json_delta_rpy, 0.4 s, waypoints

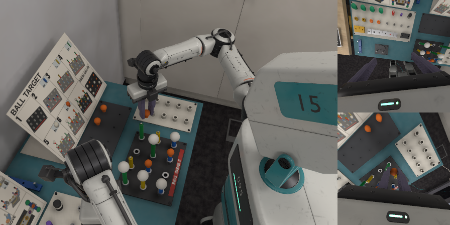R 376 -392 1007, 2 -1 -100, -87 -49 -1, 25. L 470 59 1216, 0 0 -100, 0 -100 0, 128. Camera 374 313 1949, -7 -60 -80, -100 4 6

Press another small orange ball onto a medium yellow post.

{"right": {"position": {"x": -42.4, "y": 38.6, "z": -12.4}, "rotation": {"roll": 0.4, "pitch": 0.7, "yaw": -0.1}, "grip": 0.00}, "left": {"position": {"x": 0.1, "y": 0.0, "z": 0.0}, "rotation": {"roll": 0.0, "pitch": -0.1, "yaw": 0.0}}}
